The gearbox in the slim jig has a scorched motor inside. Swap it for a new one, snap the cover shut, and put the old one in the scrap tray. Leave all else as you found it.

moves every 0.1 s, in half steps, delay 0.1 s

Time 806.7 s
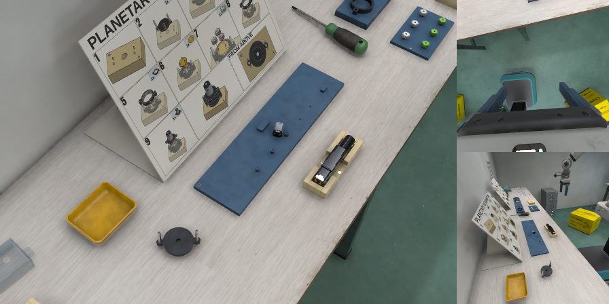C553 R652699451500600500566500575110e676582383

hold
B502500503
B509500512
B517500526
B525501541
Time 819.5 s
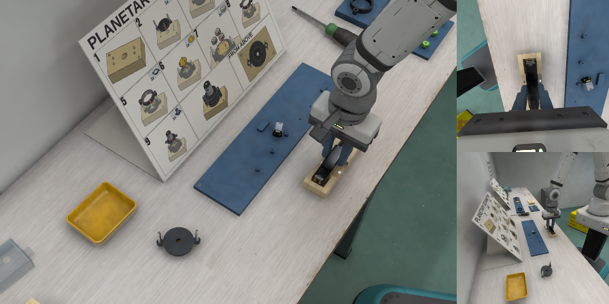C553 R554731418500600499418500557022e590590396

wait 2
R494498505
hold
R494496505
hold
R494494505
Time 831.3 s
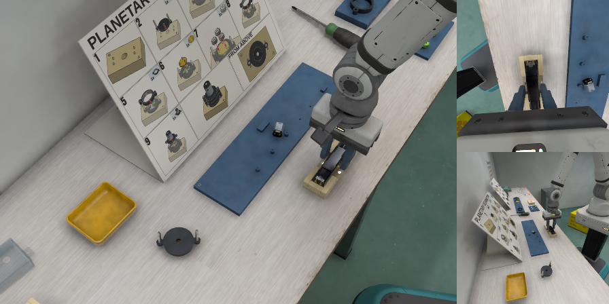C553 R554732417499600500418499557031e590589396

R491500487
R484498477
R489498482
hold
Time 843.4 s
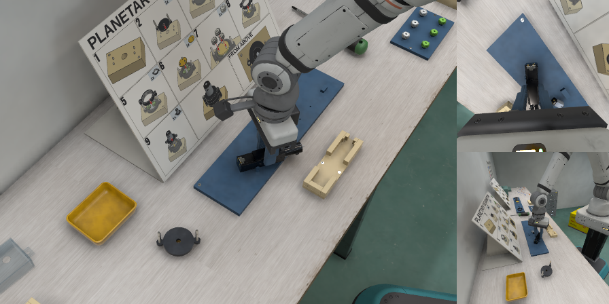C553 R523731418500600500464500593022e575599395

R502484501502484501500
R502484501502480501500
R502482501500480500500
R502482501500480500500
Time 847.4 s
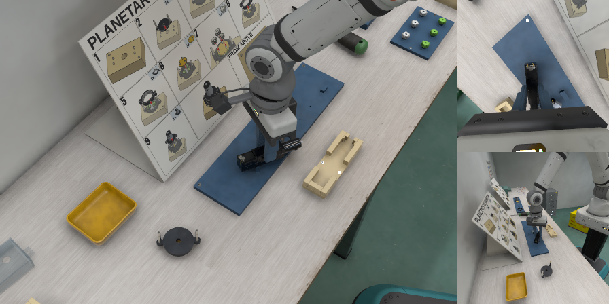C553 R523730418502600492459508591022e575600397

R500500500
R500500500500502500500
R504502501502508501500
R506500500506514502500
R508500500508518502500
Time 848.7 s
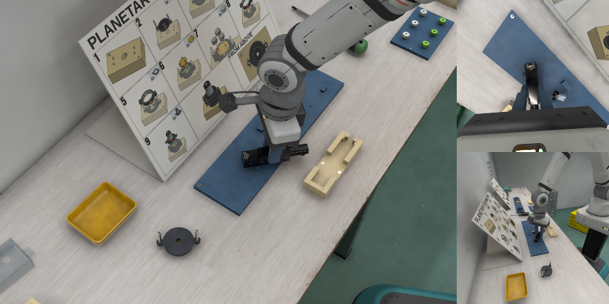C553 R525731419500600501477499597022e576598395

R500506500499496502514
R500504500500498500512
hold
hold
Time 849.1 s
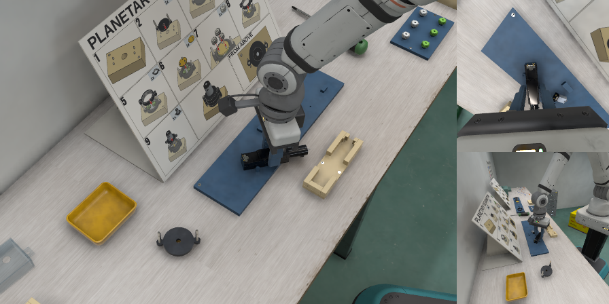C553 R525732419500600501475499597036e576599396

hold
hold
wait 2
R500490500500500500540
R500480500500500500540
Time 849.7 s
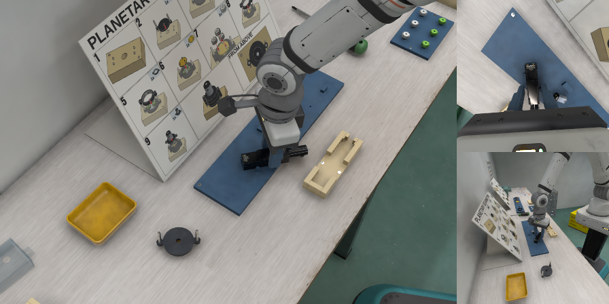C553 R525732419500600501475499597034e576598396

R500476500500500500540
R500478500500502500540
R500488500500516500540
R500496500500530500537
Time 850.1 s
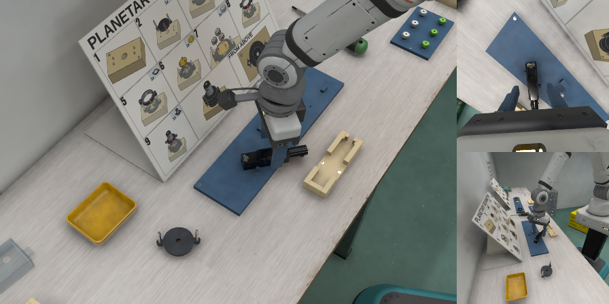C553 R525727419500600501477499597066e578596394

R498500499502536499500
R498500499502536499500
R498500499502536501500
R498500499502538501500
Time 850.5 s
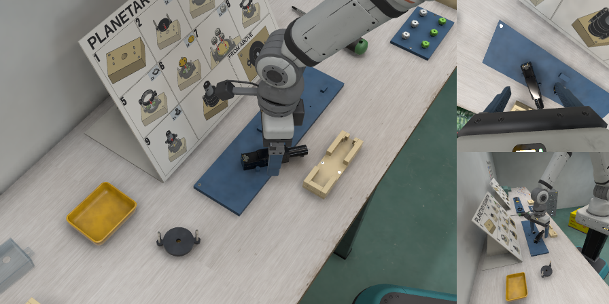C553 R524727419501600502504498600099e578596394

R498500499501538498500
R500502500501538498500
R499502502502536499500
R498500499502536499500
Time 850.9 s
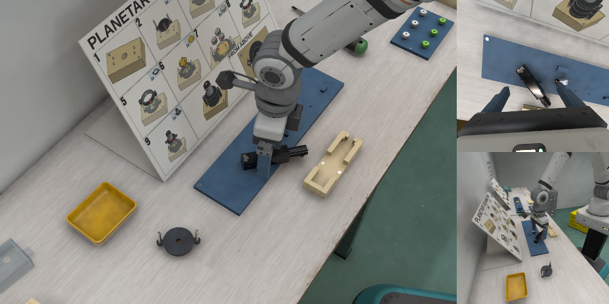C553 R524727419502600502530497596099e577597394

R496500499502536501500
R498500499502538501500
R500500500501538498500
R498500499501536498500
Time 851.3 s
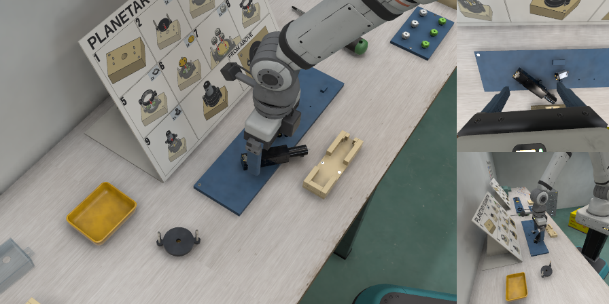C553 R523727419503600503555495583099e577597394

R498500499502536499500
R499500498502536501500
R499500498502536501500
R500500500502538499500
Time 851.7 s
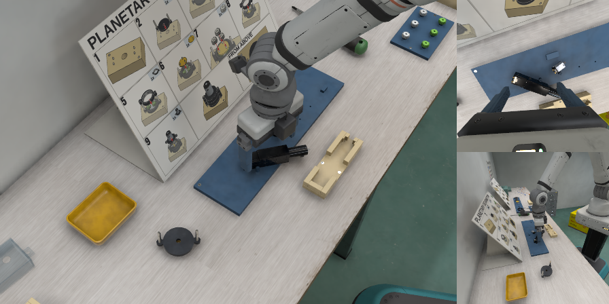C553 R523728419505600503578494562099e576598394

R498500499501538498500
R498500499500536500500
R498500499502536501500
R500500500502534499500
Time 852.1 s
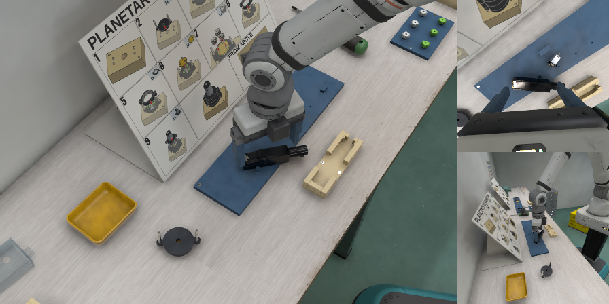C553 R522728419506600503593493537099e575598394

R500506500501520498500
R500510500500506500500
R500508500
R500502500500500500500
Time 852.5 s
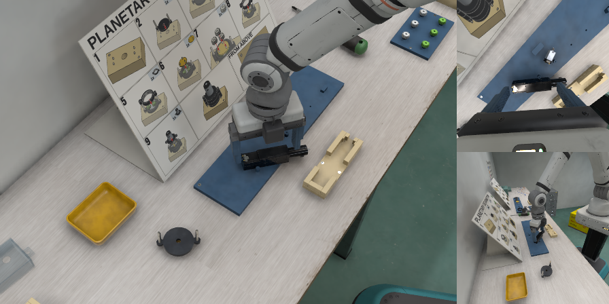C553 R522729419507600502597492525099e574599394

hold
hold
R500502500500500500493
R500506500
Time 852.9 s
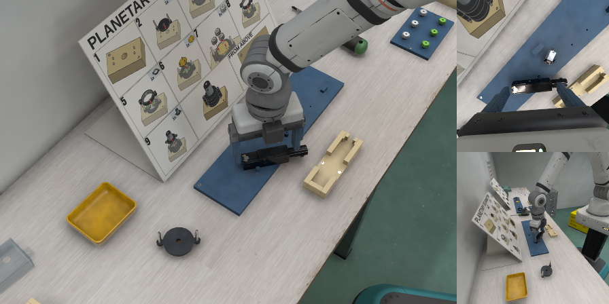C553 R522729419508600502597492525099e574600394

R500510500
R500508500
R500504500
hold
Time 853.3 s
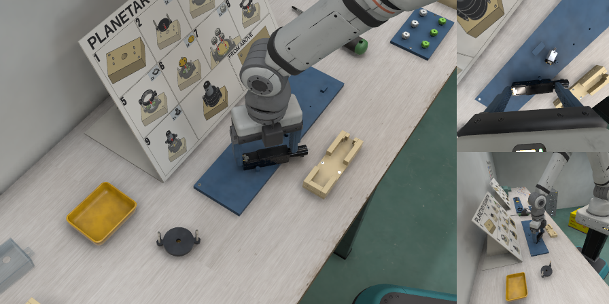C553 R522731419508600502597492525092e573600395

R500502500500500500460
R500502500500500500460
R500502500500500500490
R500502500499500502490
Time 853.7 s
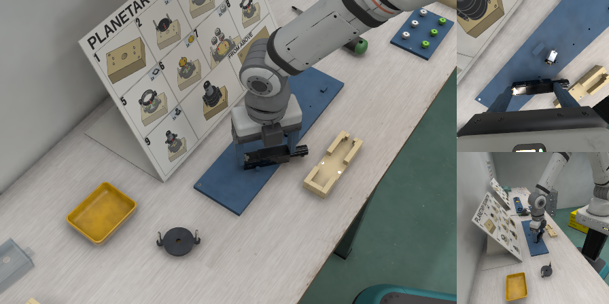C553 R522731419508600503597491525085e573600394

R500502500499500502490
hold
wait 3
R500502500500500500514
R500502500500500500505
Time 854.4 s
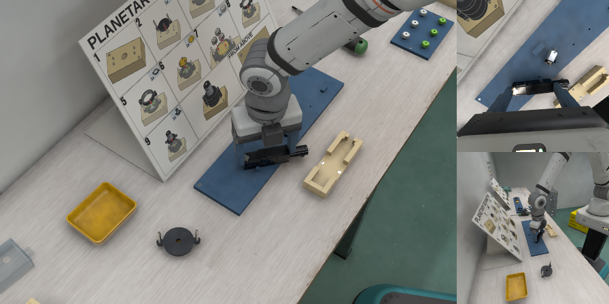C553 R522731419508600503597492525085e573600394

hold
R500502500499500502500
hold
hold
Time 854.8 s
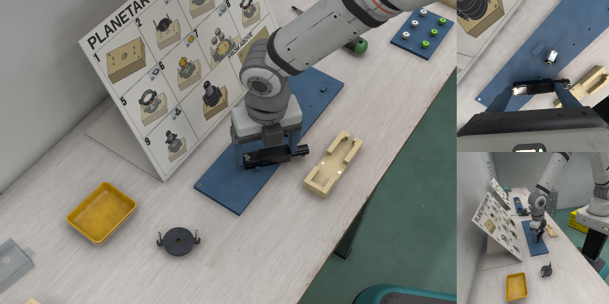C553 R522731419508600503597492525090e573600394

R500504500
hold
R500502500499500502460
R500502500499500502460
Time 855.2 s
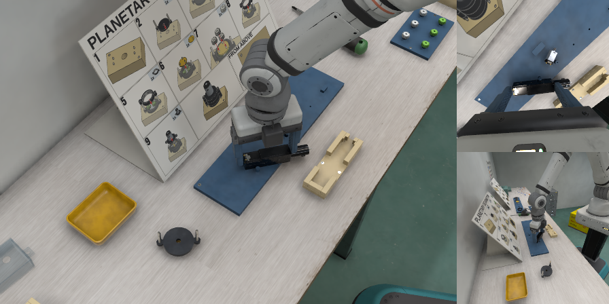C553 R522731419508600503597492525086e573600394

R500504500500500500490
R500504500500500500490
R500504500499500502490
hold
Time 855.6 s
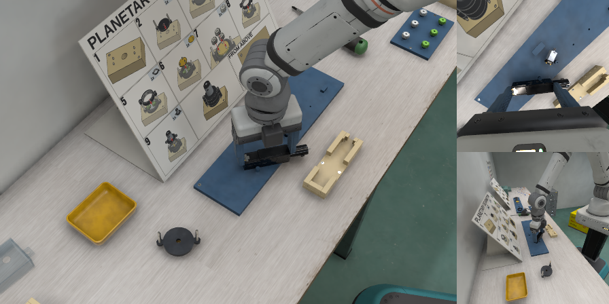C553 R522731419508600503597492525085e573600394

hold
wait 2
R500504500499494502500
R500504500500488500500
R498504499500486500500
